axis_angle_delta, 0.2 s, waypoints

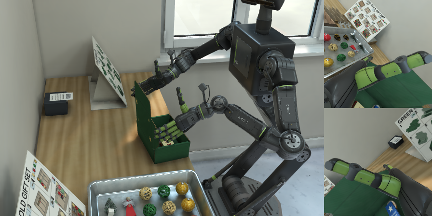R 520 -3 1017, 44 84 -33, 81 -53 -27, 96, tips 122 3 33, 26 141 99, 4 145 109, -18 145 97, -38 123 85. L 499 210 1018, 61 -72 -33, -67 -69 27, 96, tips 122 -1 32, 26 -141 99, 4 -146 109, -17 -145 98, -39 -125 83. Base. Camera 802 1416 1791, -20 -84 -51, -98 22 2

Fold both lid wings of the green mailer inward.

right position: -0.7 0.5 0.0; rotation: 0.32 -0.24 0.92 1.2; thumb: -0.1 -0.2 -0.2; index: 0.0 0.0 0.0; middle: 0.2 -0.9 0.8; ring: 0.0 0.0 0.0; little: 0.0 0.0 0.0
left position: -0.6 -0.5 0.1; rotation: -0.53 -0.09 -0.84 0.6; gripper: 9.6; thumb: 0.0 0.1 -0.1; index: 0.0 0.0 0.0; middle: 0.1 1.1 0.8; ring: 0.0 0.0 0.0; little: 0.0 0.0 -0.1
base: 0.0 0.0 0.0
